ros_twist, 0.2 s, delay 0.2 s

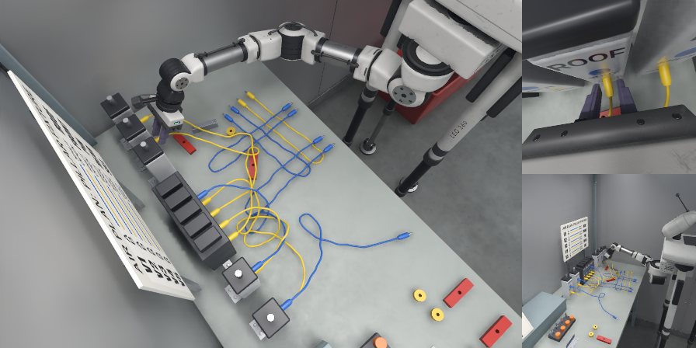R 818 -412 951, 53 -2 -85, -3 -100 0, 26. Base. Camera 885 192 1846, -23 -32 -92, -76 64 -3

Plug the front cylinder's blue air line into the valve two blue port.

twist: {linear: {x: -0.113, y: 0.086, z: 0.134}, angular: {x: 0.00, y: 0.00, z: 0.35}}
gripper: {position: 0.026}
cmd_vel: {linear: {x: 0.000, y: 0.000}, angular: {z: 0.00}}
